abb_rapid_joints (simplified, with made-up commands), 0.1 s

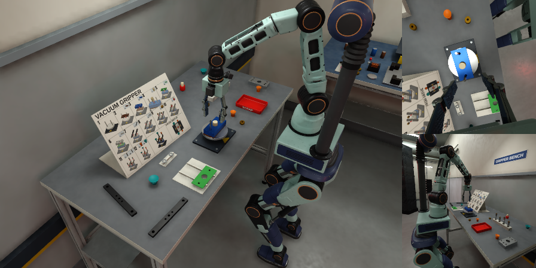R joints -34 10 -2 112 0 58 -58, 378 221 1019, 1 0 -100, -100 0 -1, 72. Torso joints 330. Base. Camera -167 1172 1857, 41 -63 -65, -84 -54 0
MoveAbsJ [-34.3,9.9,-1.9,111.8,0.1,58.0,-57.7], v10, fine, tool0;
g_MoveTo 71.5;
Set_torso [330.3];
Set_base [0.0,0.0,0.0];

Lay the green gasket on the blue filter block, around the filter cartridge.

MoveAbsJ [-38.4,11.8,0.8,109.6,-0.3,58.5,-50.7], v300, fine, tool0;
